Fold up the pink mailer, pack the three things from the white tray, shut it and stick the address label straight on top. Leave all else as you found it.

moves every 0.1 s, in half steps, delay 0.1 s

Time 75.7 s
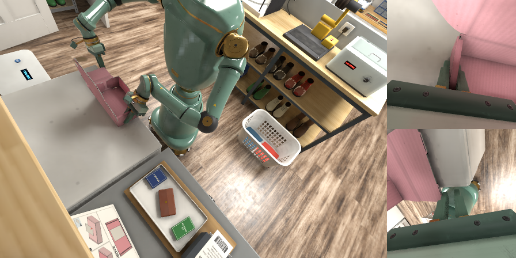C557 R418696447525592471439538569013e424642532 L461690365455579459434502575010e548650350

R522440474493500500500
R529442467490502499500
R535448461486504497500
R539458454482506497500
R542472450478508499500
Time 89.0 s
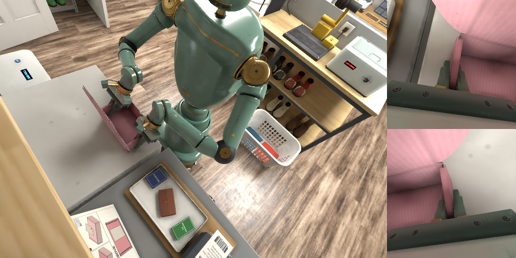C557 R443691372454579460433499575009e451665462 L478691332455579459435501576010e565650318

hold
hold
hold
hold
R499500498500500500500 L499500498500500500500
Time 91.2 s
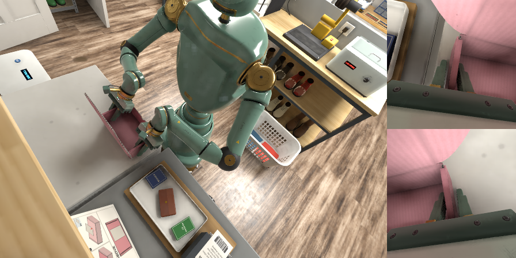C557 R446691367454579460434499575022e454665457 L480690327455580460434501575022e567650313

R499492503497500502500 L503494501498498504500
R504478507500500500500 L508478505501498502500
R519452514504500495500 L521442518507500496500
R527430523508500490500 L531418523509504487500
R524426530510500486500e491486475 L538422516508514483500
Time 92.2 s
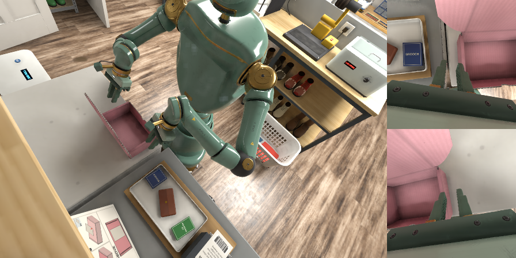C557 R447669380473590465432508573022e447658459 L494669327461589476462508592022e576637304

R454464562506494461500e471456556 L543486456499566472500
R462470552504496469500e478462547 L532496454497566473500
R480484529502498485500e489478524 L519508452497566473500
R494496509 L511518450499564472500
R500498500502500499500 L502526447497564473500
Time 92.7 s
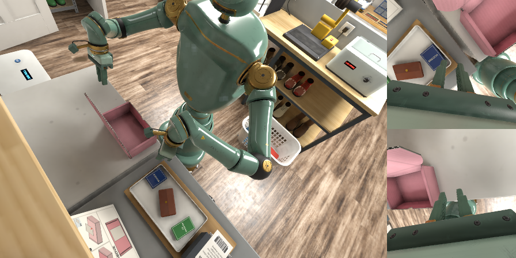C557 R437662393500595468434524571022e440648471 L504667316476597494525512596022e586632301

L495530444497566473500
L494530445496566472500
L497524454496554479500
L499512477496528490500
hold
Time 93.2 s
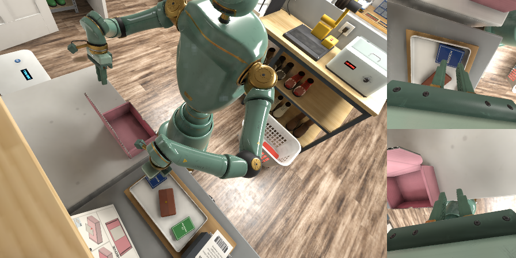C557 R437662393501595469434524571022e440648471 L504674302499600501575500566022e576632303

hold
hold
hold
hold
R502500503 L503498501
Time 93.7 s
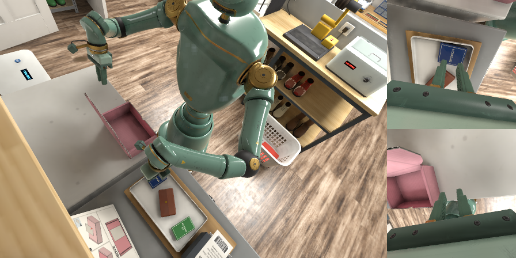C557 R437662393501595469434524571022e440648471 L504674301500600500577500564022e575633303

L503496501
hold
hold
hold
L500500500500500500540
L501500502500500500540
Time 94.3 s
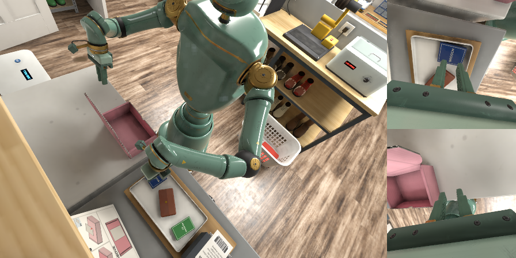C557 R437662393501595469434524571022e440648472 L504674301500600500577501564022e576632303

L501500502500500500540
L500498500500500500526
L500498500
hold
L500514500e496516505
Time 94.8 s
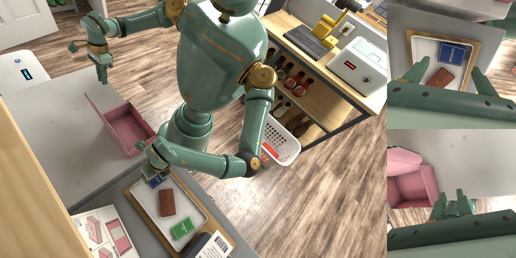C557 R437662393500595469434524571022e440648472 L504674301500600500577500564088e575632303

L496542498e494534513
L495560496
L495556496499502498500
L499546498
L500534500500500500500
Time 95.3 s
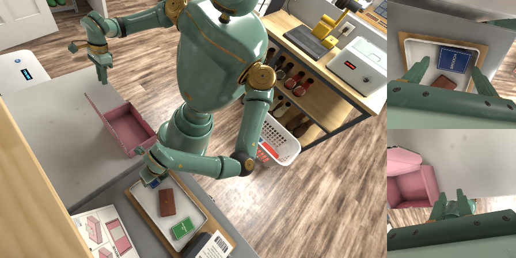C557 R437662393500595469434524571022e440648472 L503685300500600500578500563088e574639306

L503522501
hold
L501502502
hold
hold
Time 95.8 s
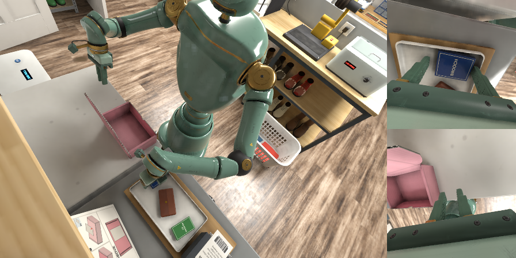C557 R437662393500595469434524571022e440648472 L503690300501600500578500563088e575642307

L500498500500500500493
hold
L500500500500500500493
hold
L501498502500500500493
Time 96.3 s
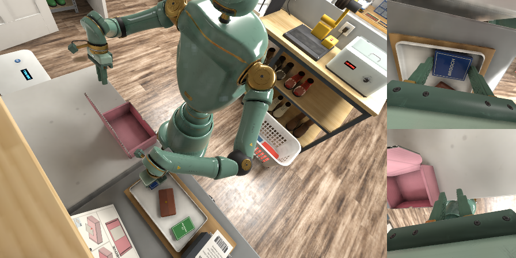C557 R437662393501595469434524571022e440648472 L503690300501600500578500563074e574642307

L501498502
L502498499500500500493
hold
hold
hold
L500458504
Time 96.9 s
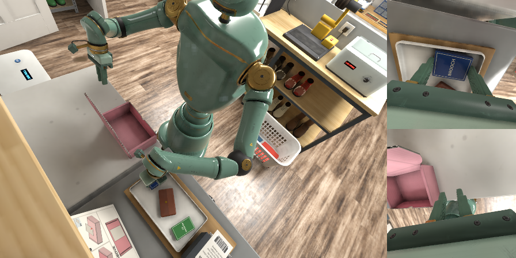C557 R437662393501595469434524571022e440648472 L503690300501600500578499563069e575642307

L501420509498498501500
L502418518499484503500
L501440528502466503500
L499458532502448503500
L497468533500436504500
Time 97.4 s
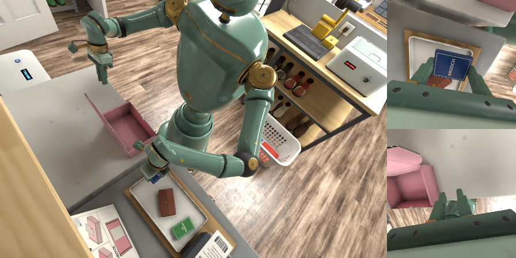C557 R437662393500595469434524571022e440648472 L503675304498600500569501572069e575633303

L497474537502432506500
L500476540502432506500e503482493
L499480543502430506500
L496482543502430506500
L492482540503432508500
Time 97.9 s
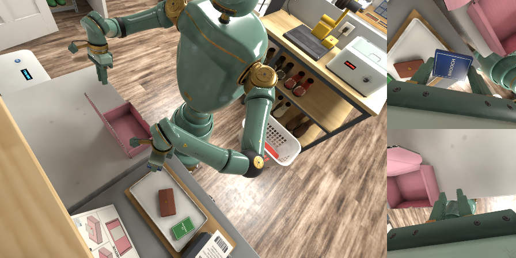C557 R437662393501595469434524571022e440648472 L502669314494600497514504599069e576627301

L488484541501432509500
L480488551502438506500
L469492560500448504500
L450498570500458504500e428490522
L430506577500466504500
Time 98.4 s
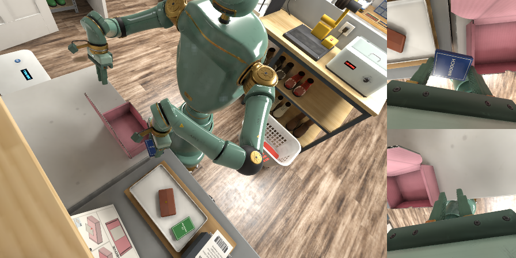C557 R437662393500595469434524571022e440648472 L497665326491599493457502590069e569620301

L419516577502470503500
L419524570502474503500
L439538553503482501500
L461554532505490497500
L480566513509494492500e478550526
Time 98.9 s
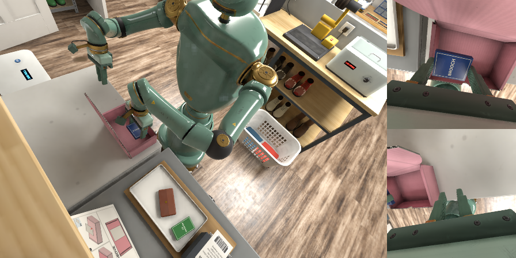C557 R437662393501595469434524571022e440648472 L478671344492599492435501576069e546620312

R502498499 L491574501510498489500
L496570498509500492500
L499560498507502493500
L499546498
L499532498
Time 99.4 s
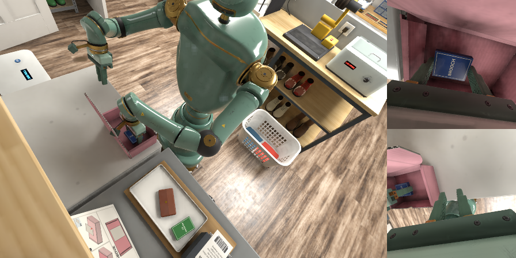C557 R437662393500595469434524571022e440648471 L475689346500600500433500574069e542632318

L500516500
hold
hold
hold
hold
L501498502500500500514
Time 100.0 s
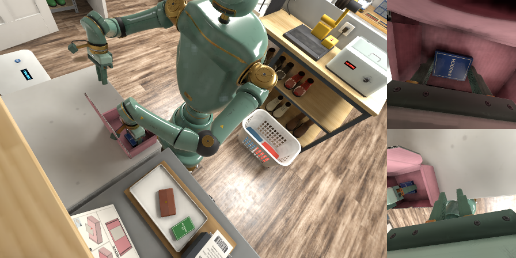C557 R437662393501595469434524571022e440648471 L474693345500600500433500575069e542635319

L503498501500500500510
L503496501
L503488501
L502452503496500505500
L506414506494500509500
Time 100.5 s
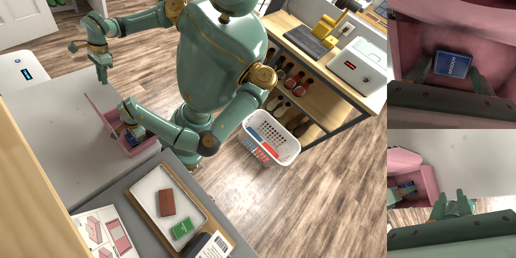C557 R437662393501595469434524571022e440648471 L475691346500600500433500575079e542634319

L510394505492498510500
L518398498491500508500
L539422473e535452466
L564450448500504500500e565476454
L586472427503506498500e590486448
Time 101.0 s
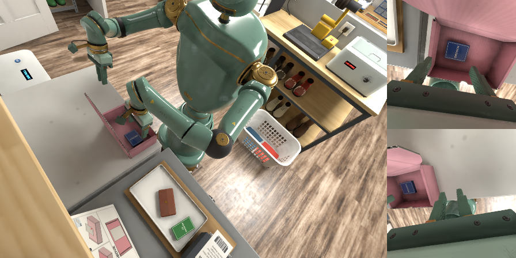C557 R437662393501595469434524571022e440648471 L481667343493600493434500575079e546619312

L596482416502506496500e606492450
L593488408502506496500e611498458
L588494404501506494500e607504470
L577504397501506494500
L567512389502506496500
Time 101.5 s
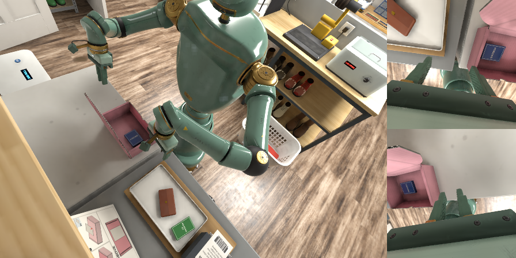C557 R437662393501595469434524571022e440648471 L504664319494600496438500579079e574618300

L558518383502504496500
L553520379501504494500
L549522379501506494500
L546524378501506497500
L549522379501506497500
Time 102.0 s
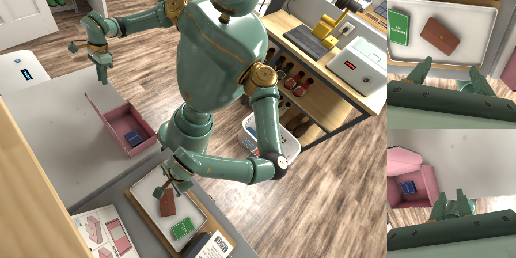C557 R437662393501595469434524571022e440648471 L519669288498600499442500582079e591621299

L552520380501506497500
L552522380501506497500
L549522386499504498500
L533514429499502498500
L513504475
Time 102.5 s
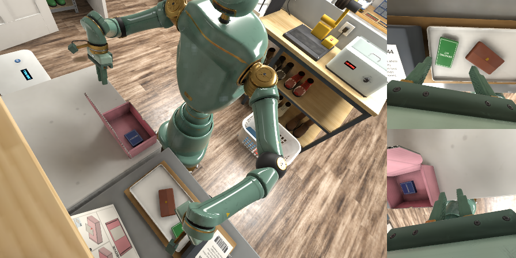C557 R437662393500595469434524571022e440648471 L532675257500600501446499584079e592623299

hold
hold
hold
hold
L497528502500502500484
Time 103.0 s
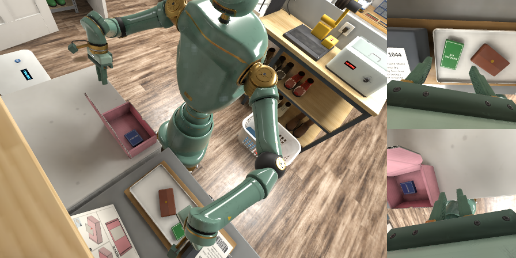C557 R437662393500595469434524571022e440648471 L533675256500600500447500584079e591623299

L492556505500506500500
L492562505
L495550503
L499536503
L499526503498502501500
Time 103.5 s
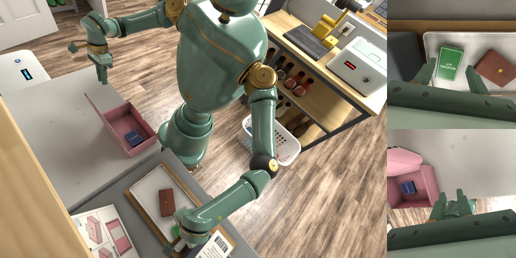C557 R437662393501595469434524571022e440648471 L531688257500600501449500586063e589629300

hold
L500502500
hold
hold
L501500502500500500493
hold
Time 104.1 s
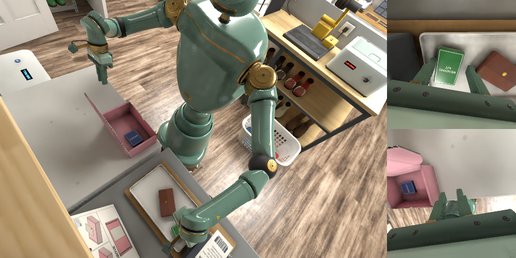C557 R437662393500595469434524571022e440648471 L531690257500600500449500586063e589630301

hold
L500498500500500500493
hold
L500498500500500500493
hold
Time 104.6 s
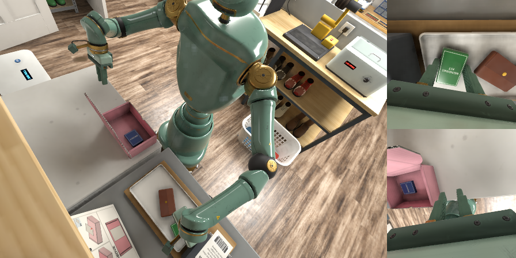C557 R437662393501595469434524571022e440648471 L531690257500600500449500586047e589630301

hold
hold
L501500502500500500493
L501500502500500500504
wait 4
L499458503
L496418509
L488414529498498501500
L478436554498496501500
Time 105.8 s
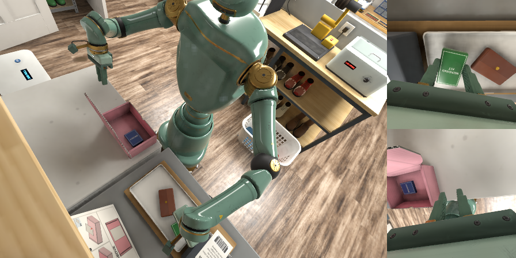C557 R437662393501595469434524571022e440648471 L530682258500600500449500586047e590627300

L464460582499494503500
L456474603499492503500
L452478618498492504500
L448478623499492506500
L448478623499492506500
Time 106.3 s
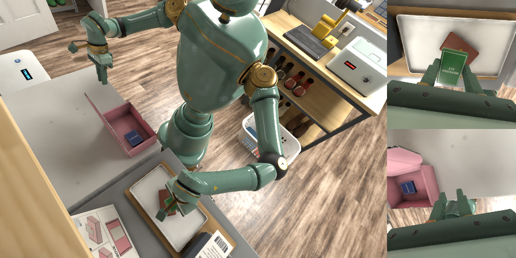C557 R437662393501595469434524571022e440648471 L521671280497600496444502583047e593623299

L448478620499492506500
L449478618499492506500
L447480614498492504500
L442484610498494504500
L438488608499494503500e413494515
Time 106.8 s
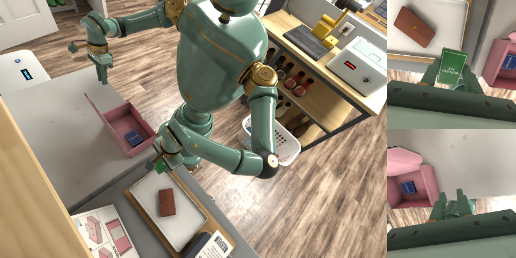C557 R437662393500595469434524571022e440648471 L507666311493600493438501579047e581620299

L433494599499496503500
L425502590499496503500
L419504585
L418506583499498503500
L416508584e409508558
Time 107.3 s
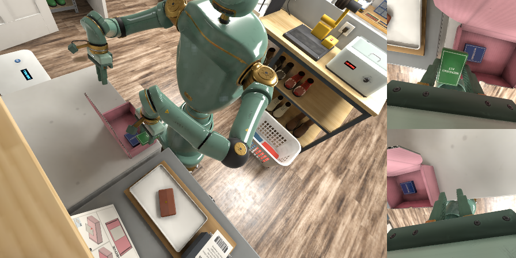C557 R437662393500595469434524571022e440648471 L487666336492599491435501576047e555617306

L417512586500498504500e412514567
L419516582e420516572
L426522573
L444536554502500499500
L464550530507500496500
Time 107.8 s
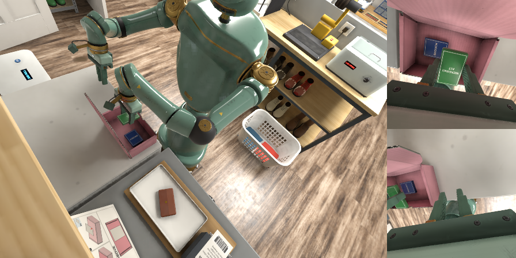C557 R437662393501595469434524571022e440648471 L466669357491599491434501575047e532620324

L483562511509500492500
L494570499511500491500
L497566495509500492500
L497558495506500494500
L499546498503500498500
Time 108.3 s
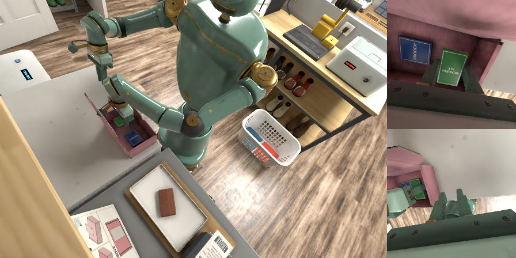C557 R437662393500595469434524571022e440648471 L460686361499600498434501575047e528629333

L501534497
L501516497
L502504499
hold
hold
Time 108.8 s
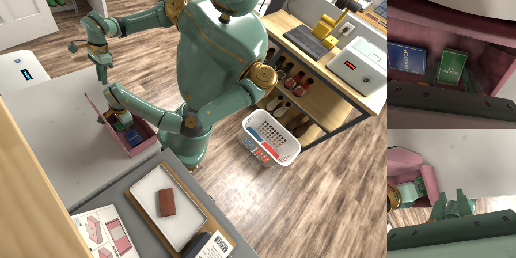C557 R437662393500595469434524571022e440648471 L460693361500600500434500575047e528634335

L500498500500500500514
L500498500500500500510
L500496500
L502488499
L504452502497500502500
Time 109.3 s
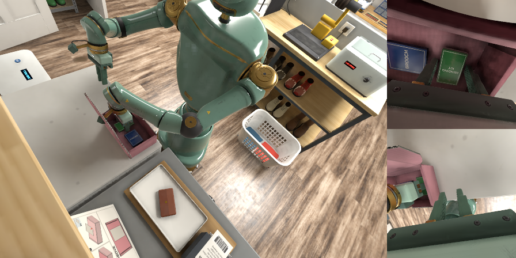C557 R437662393501595469434524571022e440648471 L460693360500600500434500575057e528634335

L507414503493500507500
L509396504492500510500
L513398499492498510500
L533420477494492506500
L556448450498486501500e545468441
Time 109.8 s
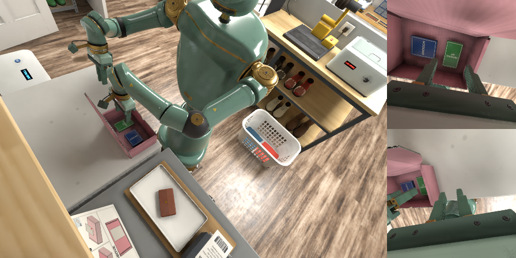C557 R437662393501595469434524571022e440648471 L462670360493600494433500574057e529622328

L578472429502482499500e568486428
L591486419503478498500
L595492414502478496500
L597492415502478496500
L595488414503476498500e605490445
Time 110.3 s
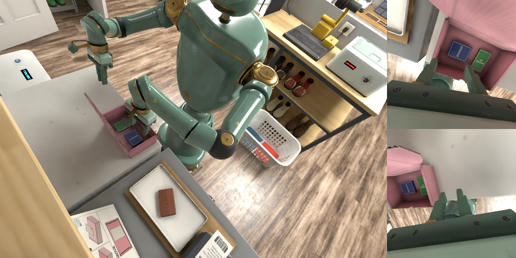C557 R437662393501595469434524571022e440648471 L484665340494600494421499561057e548616310

L590490410502476499500e604494455
L580498406502472496500e599498466
L570506401502466496500e589500477
L555514396505458497500e574504486
L543522392505450497500e561508492
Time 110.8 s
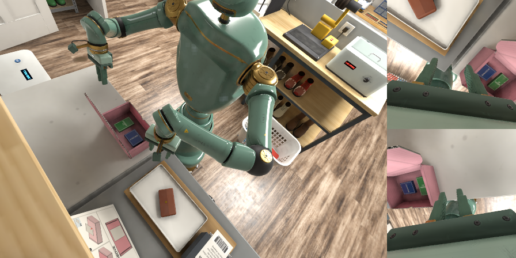C557 R437662393500595469434524571022e440648471 L505664316496600495407499538057e575615299

L537528387505446497500
L532528383503446498500
L532528383503448498500
L530526391503450498500
L519516433502468499500
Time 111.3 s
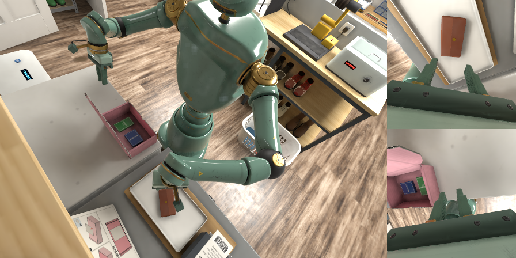C557 R437662393500595469434524571022e440648471 L515672285500600500401500490057e586617298

L507504477
hold
hold
L500500500
hold
